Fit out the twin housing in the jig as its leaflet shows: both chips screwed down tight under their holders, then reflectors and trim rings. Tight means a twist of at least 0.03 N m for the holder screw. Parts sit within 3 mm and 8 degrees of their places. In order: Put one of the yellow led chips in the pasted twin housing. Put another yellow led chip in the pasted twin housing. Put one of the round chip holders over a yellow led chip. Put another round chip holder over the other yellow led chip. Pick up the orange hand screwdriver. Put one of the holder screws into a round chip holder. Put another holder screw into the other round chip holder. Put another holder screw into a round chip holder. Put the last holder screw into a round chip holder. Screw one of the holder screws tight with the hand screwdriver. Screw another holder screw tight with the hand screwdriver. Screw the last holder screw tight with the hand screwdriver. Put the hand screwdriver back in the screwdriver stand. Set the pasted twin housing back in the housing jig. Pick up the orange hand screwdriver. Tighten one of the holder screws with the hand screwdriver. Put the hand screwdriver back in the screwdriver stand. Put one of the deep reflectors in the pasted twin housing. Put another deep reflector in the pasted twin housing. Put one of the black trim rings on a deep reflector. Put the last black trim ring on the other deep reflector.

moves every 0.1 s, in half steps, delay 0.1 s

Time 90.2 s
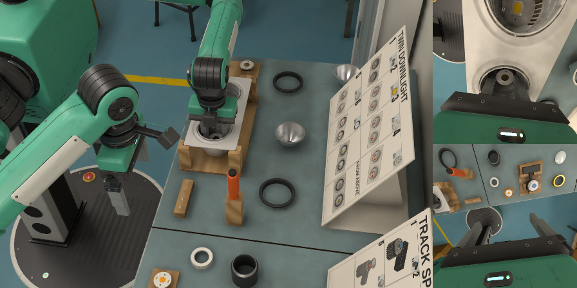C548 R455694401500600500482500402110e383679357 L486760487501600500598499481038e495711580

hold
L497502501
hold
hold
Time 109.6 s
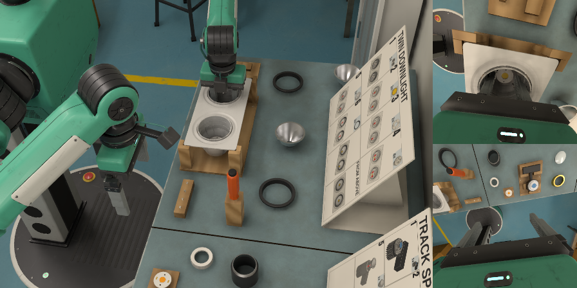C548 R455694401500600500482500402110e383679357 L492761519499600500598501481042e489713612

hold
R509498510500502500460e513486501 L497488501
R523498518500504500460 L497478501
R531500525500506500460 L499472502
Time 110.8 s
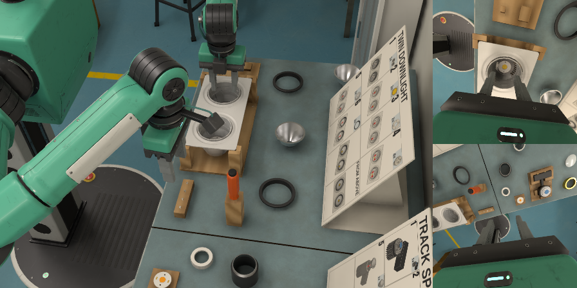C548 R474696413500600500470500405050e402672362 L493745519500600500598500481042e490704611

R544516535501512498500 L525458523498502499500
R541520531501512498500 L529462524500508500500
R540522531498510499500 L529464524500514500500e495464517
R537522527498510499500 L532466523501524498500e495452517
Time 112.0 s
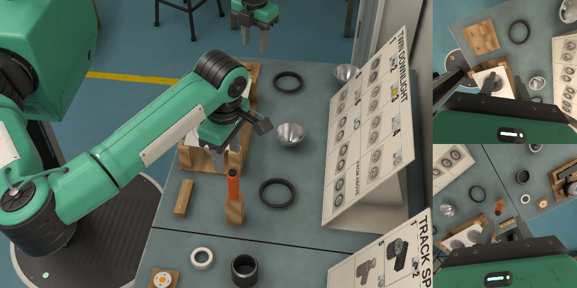C548 R496711428500600500449500414050e424673371 L514724534500600499577500436042e487688621

R503532519500506500500 L540474531500534500500
R500536517500504500500 L540480531500534500500
R499532514 L541482527500532500500
R497530512 L539486526500528500500
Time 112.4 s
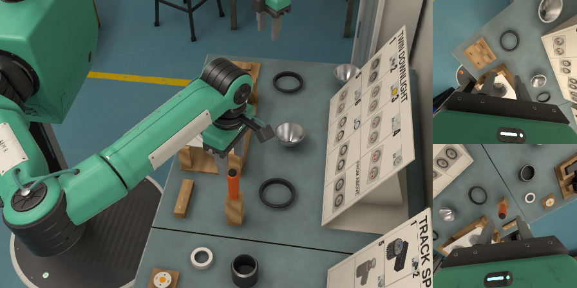C548 R497719431500600500445500417050e426675372 L523719540500600499558500418042e486684623

R496524509 L538486528501528498500
R496514505 L537488527501526498500
L535490525500524500500
R497498501 L532492523500522500500
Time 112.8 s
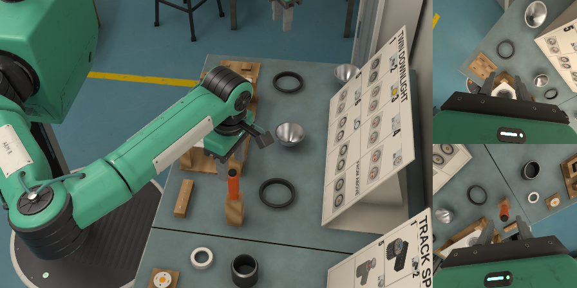C548 R497724433500600500444500417050e427677372 L532716546500600499540500408042e486683624

L528494522501520498500
L525496518501518498500
L522496515500514500500
L512498509500508500500
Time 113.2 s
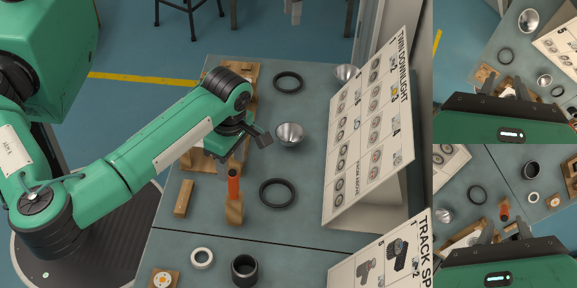C548 R497724433500600500444500417050e427677372 L539715550500600499525500403042e486683624

hold
hold
hold
hold
hold
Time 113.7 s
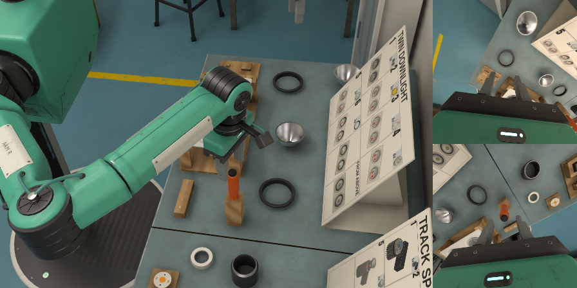C548 R497724433500600500444500417050e427677372 L540715551500600499522500402042e486683624

R497496501 L496498499
hold
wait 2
R500514500500500500488
R502530501
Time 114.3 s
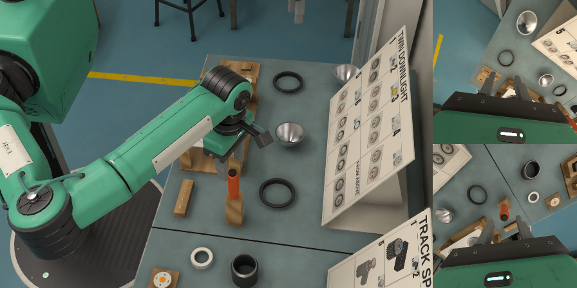C548 R497724433500600500444500417050e427677372 L540715551500600500522500402042e486683624

R503546499
R501554498
R498556499499500497500
R497556501e504518500
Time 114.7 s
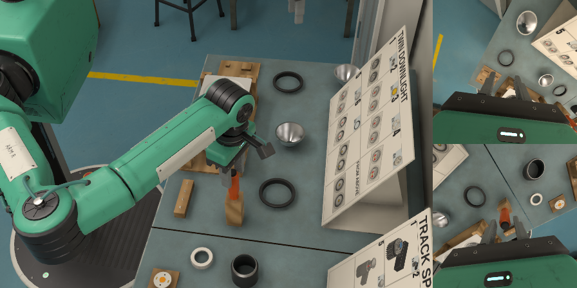C548 R498733433499600500444500417038e427681372 L540715551500600500522500402042e486683624

R497548501
R498538499
R498524499
hold
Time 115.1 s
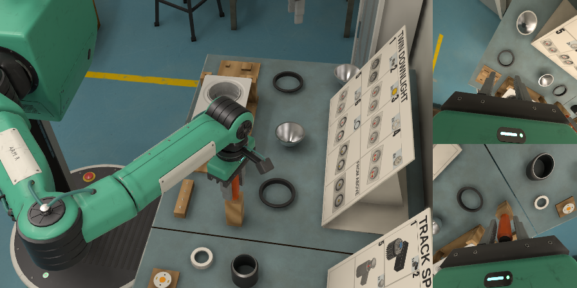C548 R498743433500600500444500417038e427684372 L540715551500600500522500402042e486682624

hold
hold
hold
R499498502500500500462
hold
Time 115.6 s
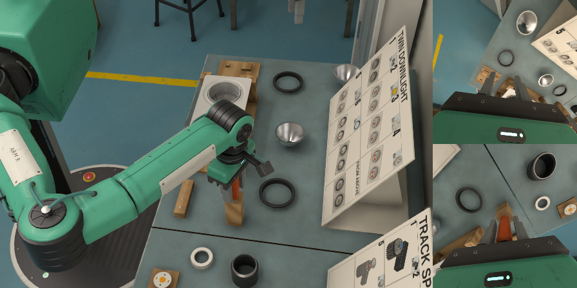C548 R498744433500600500444500417037e427685372 L540715551500600500522500402042e486682624

R499498504
hold
hold
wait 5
R497484501e503506503 Le502510494
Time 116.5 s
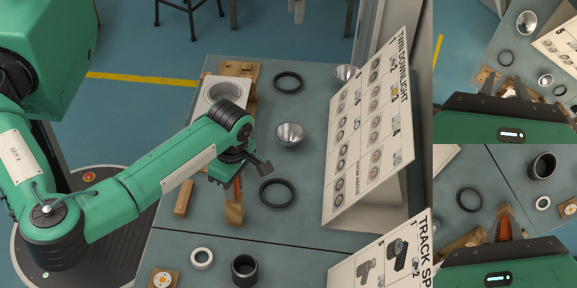C548 R498744433500600500444500417025e427685372 L540715551500600500522500402042e486682624

R497468501
R497452501
R500442500
R497438501
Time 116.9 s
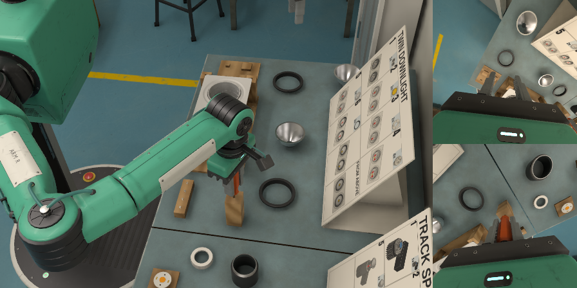C548 R498739433500600500444500417025e427684372 L540715551500600499522500402042e486683624

R497438501
R497438501
R497442501
R497448501
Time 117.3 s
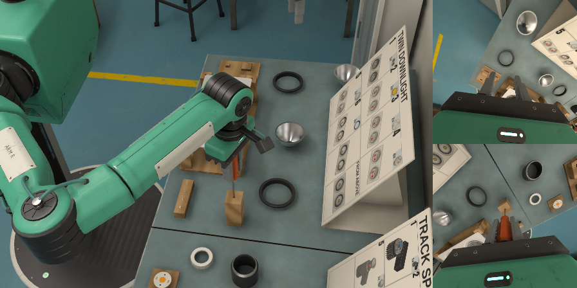C548 R498726433500600500444500417025e427679372 L540715551500600500522500402042e486683624

R497460501
R498478499e503486503
hold
hold
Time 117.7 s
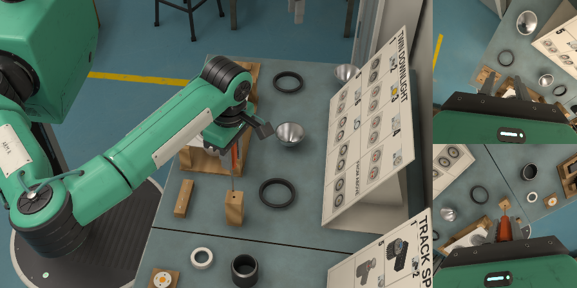C548 R498718433500600500444500417025e427676373 L540715551500600499522500402042e486683624

R497500501
R497498503
R483498515
R468498526
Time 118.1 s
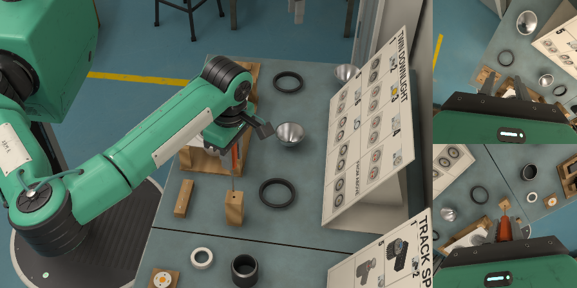C548 R498718433500600500444500417025e427675373 L540715551499600500522500402042e486683624

R456496536
R447498544
R439508551
R434520554
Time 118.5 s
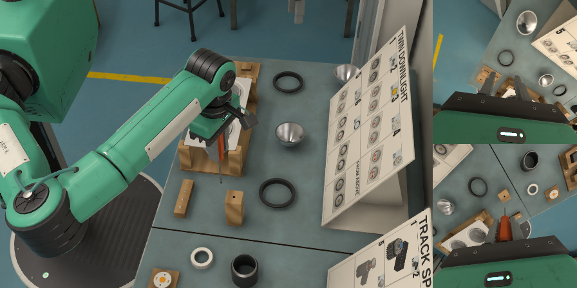C548 R490718440501600500444500417025e426675372 L540715551500600500522500402042e486683624

R437534551e504506501
R441544548
R447550542
R457550533
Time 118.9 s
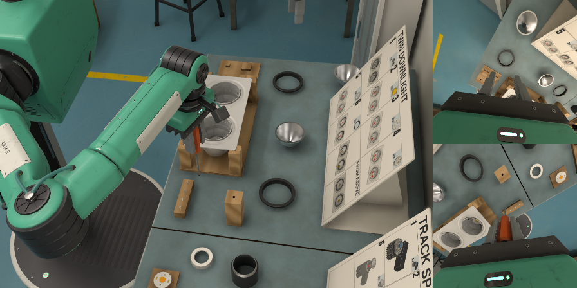C548 R477725451501600499444500417025e427676373 L540715551500600500522500402042e486683624

R469546524
R478536517502498501500
R487522510
hold
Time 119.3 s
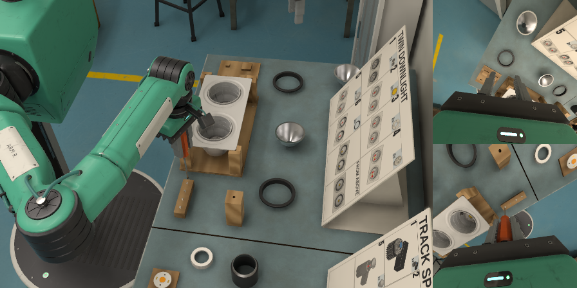C548 R470735456500600500445500417025e428681373 L540715551500600499522500402042e486683624

hold
hold
R498500499
R498504499
R498506499498502499500
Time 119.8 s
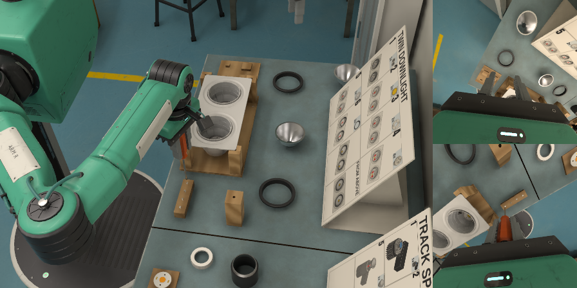C548 R469736457500600500445500416025e428681373 L540715551500600499522500402042e486683624

R498504499
hold
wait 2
R498500499
hold
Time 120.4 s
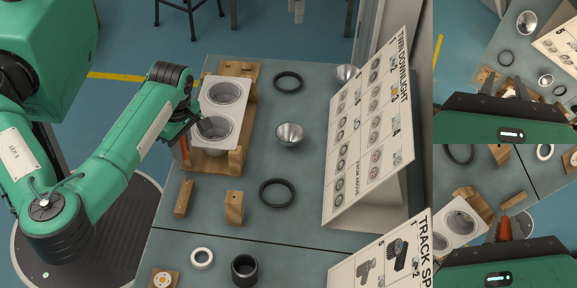C548 R469737456500600500444500417025e429682373 L540715551500600499522500402042e486683624

R497502501
hold
hold
R498500499
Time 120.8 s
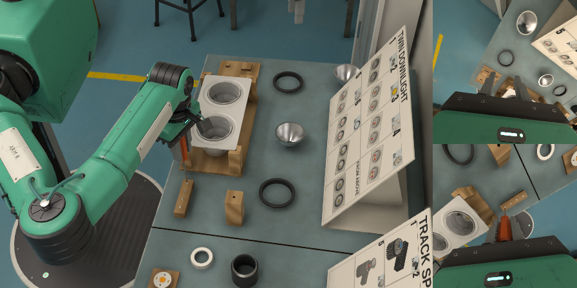C548 R469738456500600500444500417025e429682373 L540715551500600499522500402042e486683624

hold
R497500501
R497500501
hold
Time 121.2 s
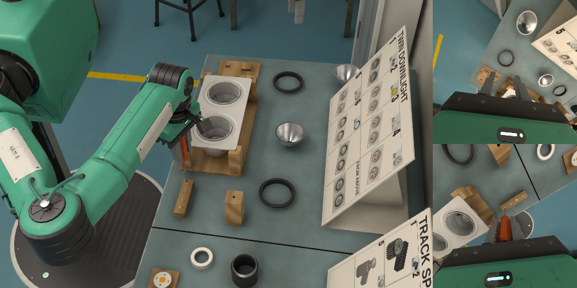C548 R469738456500600500444500417025e429682373 L540715551500600500522500402042e486683624

R498500499
R498500499
hold
R497500501
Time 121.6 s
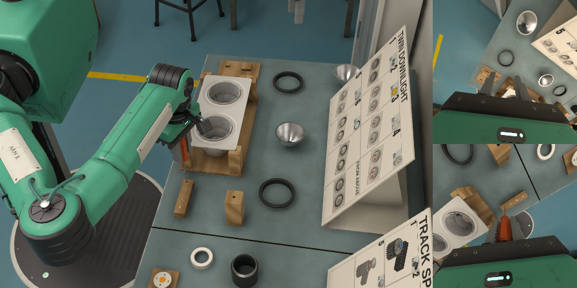C548 R469739456500600500444500417025e428683373 L540715551500600499522500402042e486683624

R497502501
hold
R498498499
hold
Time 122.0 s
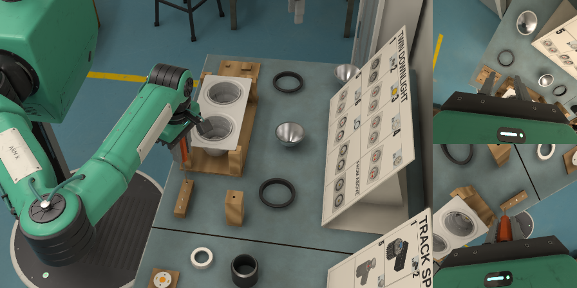C548 R469739456500600500444500417025e429683373 L540715551500600499522500402042e486683624

hold
hold
hold
hold
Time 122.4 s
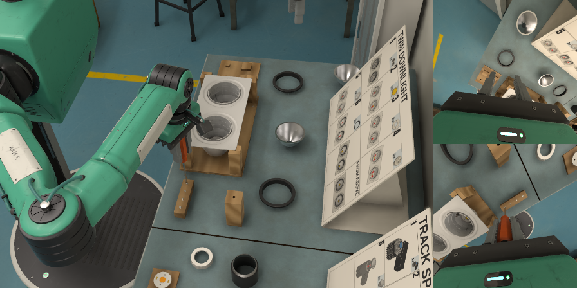C548 R469739456500600500444500417025e428683373 L540715551500600499522500402042e486683624

hold
R497496501
R497494501
R497494501
R497494501
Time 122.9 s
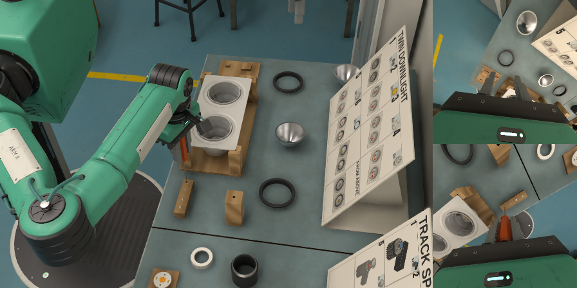C548 R469739456500600500444500417025e428683373 L540715551500600500522500402042e486683624

R497492501
R497490501
R499488502
R500488500
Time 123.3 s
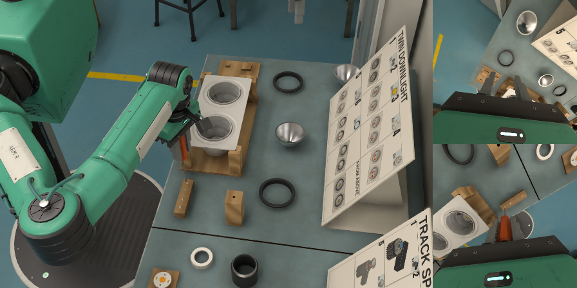C548 R469737456500600500444500417025e428682373 L540715551500600499522500402042e486683624

R498488499
R498486499
R497486501
R497490501
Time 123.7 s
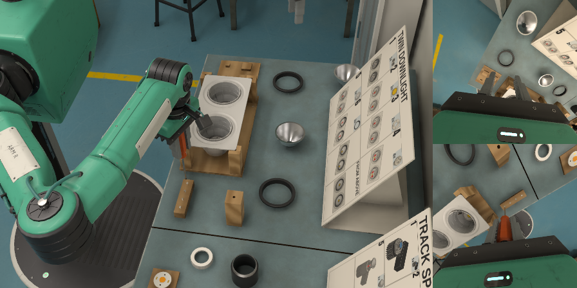C548 R469735456500600500444500417025e428681373 L540715551500600499522500402042e486683624

hold
hold
hold
R499484491 L489502489500506500497
R501468481 L479504477500512500500
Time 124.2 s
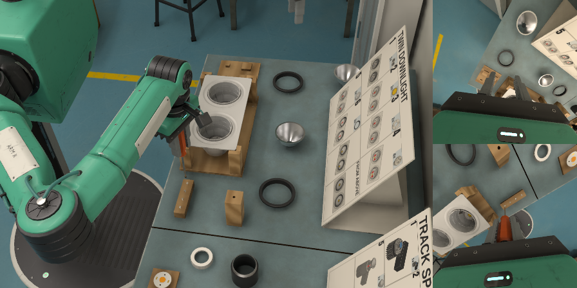C548 R469734456500600500444500417025e428681373 L540715551500600499522500402042e486683624

R503458471 L472506468500516500497
R502454462 L470508462500518500500
R505452455 L467510459500522500497
R506454446 L464510456500524500500
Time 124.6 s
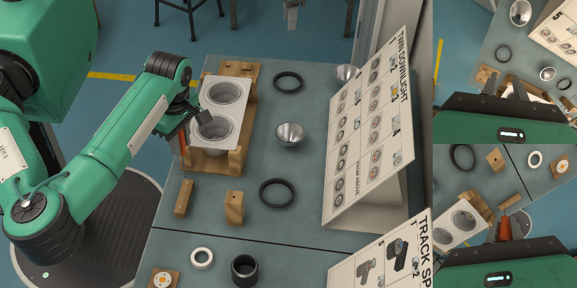C548 R470726451501600500444500417025e424678370 L535717545499600500511500401036e487684621

R510454437 L461510451500526500497
R511452429500500500500e454490480 L458512447500526500500
R510456420 L455512444498528499497
R512460414 L452514441498530499500
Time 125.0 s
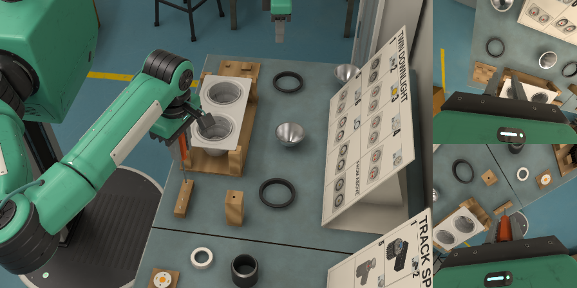C548 R472717438500600500444500417025e414676366 L528719535500600500493500400030e489685617

R513468411 L450514440500532500497
R512476408 L449516437500534500500
R512484410e464504488 L448516435500534500497
R512488414 L448516435500534500500e513502449
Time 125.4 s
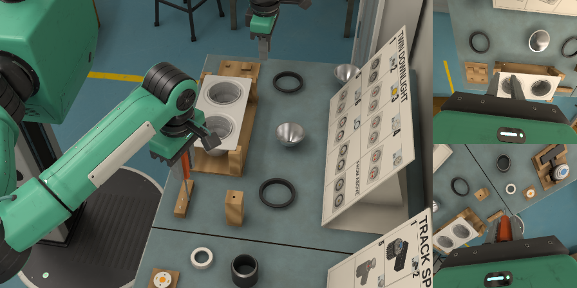C548 R475710418500600500444500417025e404678362 L518723521500600500470500405024e492687609

R512490414e473504492 L444518433500536500497
R511490416 L444518433500536500500
R511492423 L443516433498536499497
R511496429 L439520431499538502500
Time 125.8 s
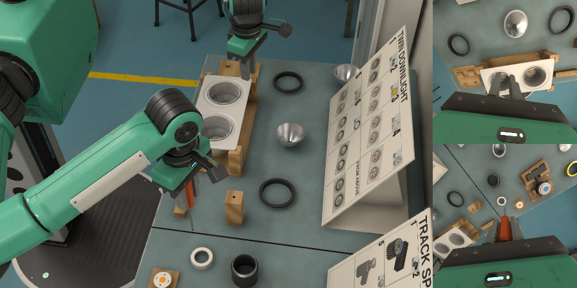C548 R478708400500600500444500417025e398678360 L507727507500600500446500416018e495687598

R510496435 L442516428499538502500
R508496441500500500500 L443516426500536500500
R506496451 L440516427498536499500
R505496461 L440516427498536499500
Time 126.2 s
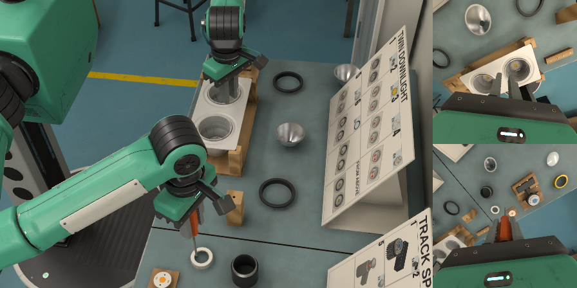C548 R480708385500600501444501417025e395680359 L495731491500600501425500434015e497689583

R502496479 L441516430498536499500
L444518433500536500500
L450520440500534500500
L455524444498534499500
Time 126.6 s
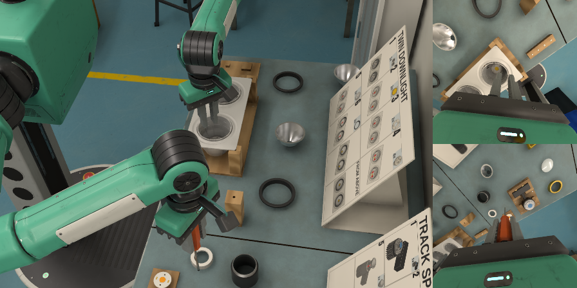C548 R481708379500600501444501417025e395680359 L483735475500600500410500456015e496690567

L459530450498532499500
L461536452500530500500
L465542458500522500500
L467548464498512499500
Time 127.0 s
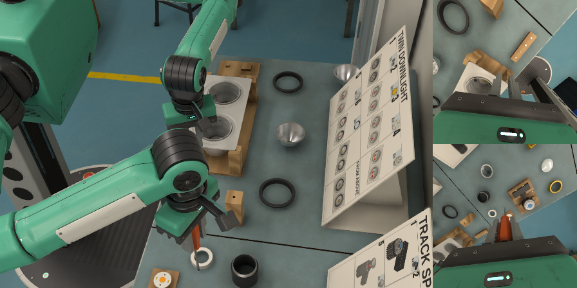C548 R481708379500600500444500417025e395680359 L474742464500600501402500478015e494693554

L472552472
L483552483
L490550492
L497546501
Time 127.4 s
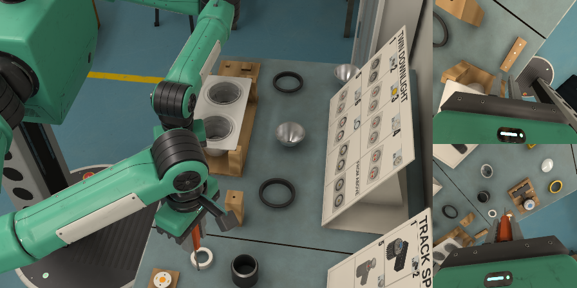C548 R481708379500600501444501417025e395680359 L469753457500600500401500483015e491699547

L499540502
L499534502
L497520501
hold
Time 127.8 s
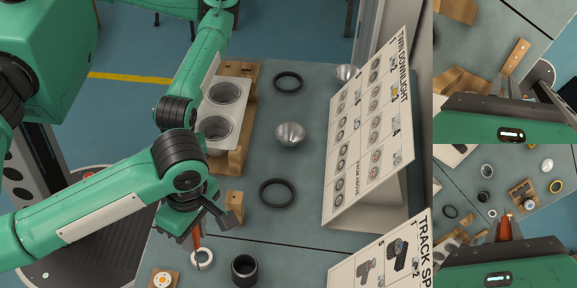C548 R481708379500600500444500417025e395680359 L469762457500600500401500483015e491704547

hold
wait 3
R499496504 L500498504
hold
hold
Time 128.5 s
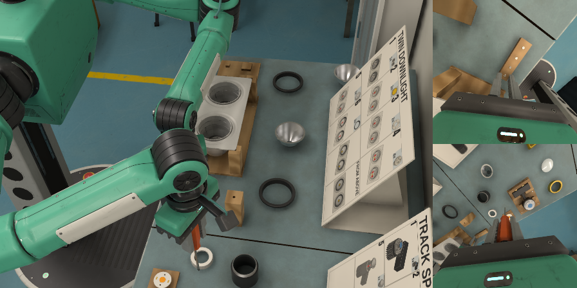C548 R481708379500600501444501417025e395680359 L469763457500600500401500483015e491704547

hold
L499500502
L497502501
L497506501500502500500
L497506501
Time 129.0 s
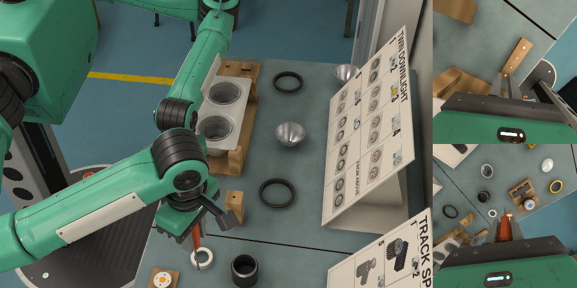C548 R481708380500600501444501417025e395680359 L469763457500600500401500483015e491705548

L499504502
L499504502499500502500
hold
hold
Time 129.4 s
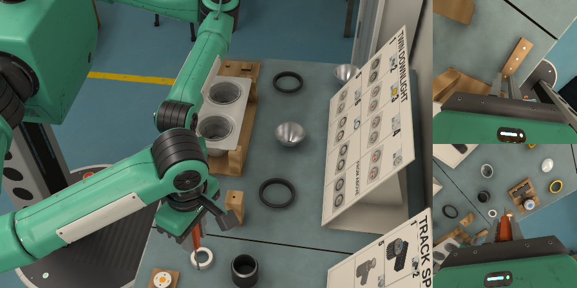C548 R481708380500600501444501417025e395680359 L469765457500600500401500484015e491705547

hold
L497498503500500500497
L497500503
L499500502500500500497
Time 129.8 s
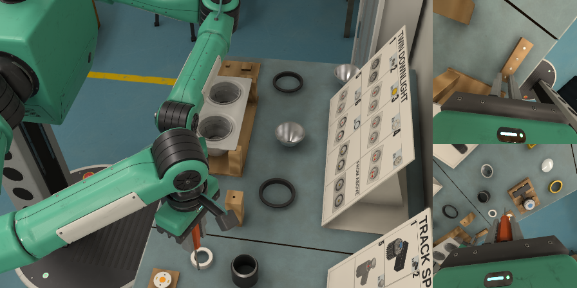C548 R481708380500600501444501417025e395680359 L469765457499600500401499484012e491706548

hold
L499498502500500500497
hold
hold
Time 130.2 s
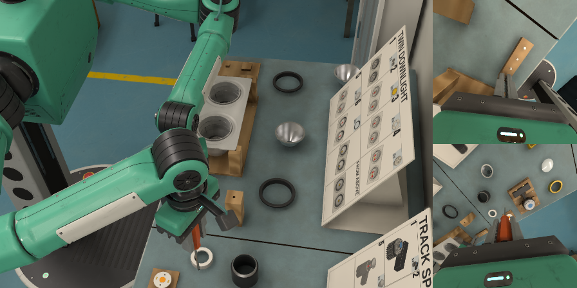C548 R481708380500600501444500417025e395680359 L469765457499600500401499484004e491706547

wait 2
L497496501
L497494503
L499490504
L499484504
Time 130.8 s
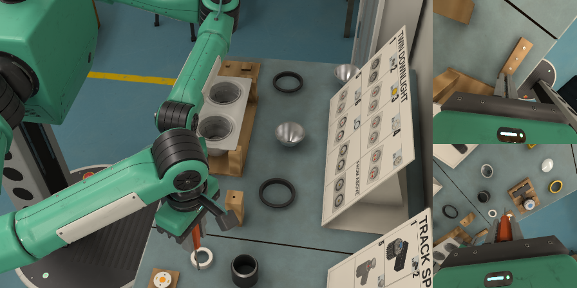C548 R481708380500600501444501417025e395680359 L469765457499600500401499484005e491706547

L499472502
L499460502e501488498
L500446504
L503436508
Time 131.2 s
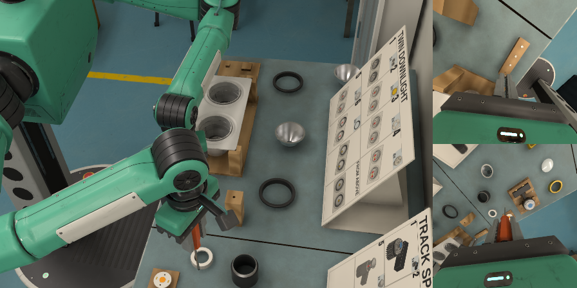C548 R481707380500600501444501417025e395680359 L469758457499600500401499484005e491703548

L510430519
L517432534501500498500
L528444554
L538462568
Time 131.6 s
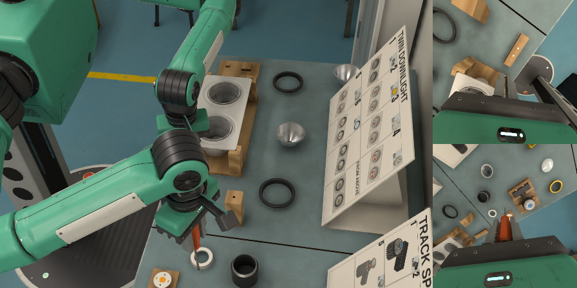C548 R481708379500600501444501417025e395680359 L472744462500600500401500484005e493696551

L546486576
L546508576
L538530567
L532544555
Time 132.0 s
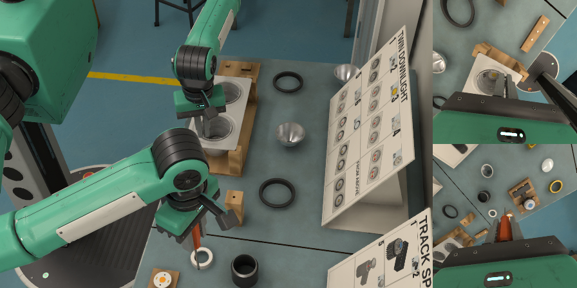C548 R481707380500600501444500417025e395680359 L481743477500600500401500484005e496694567

L521556538
L512560524
L503552510
L500544504
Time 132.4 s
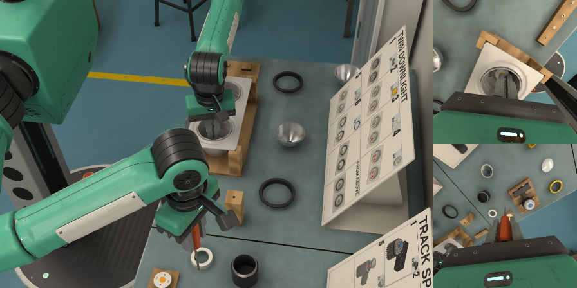C548 R481708380500600501444500417025e395680359 L486755484500600500401500484005e496700576

L499524502
hold
hold
L497500503
L497502503
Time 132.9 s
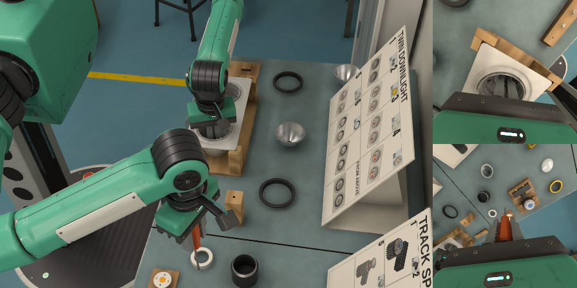C548 R481708380500600501444501417025e395680359 L486759484500600500401500484005e496703576

L497504503
L497504503
L497502503
hold
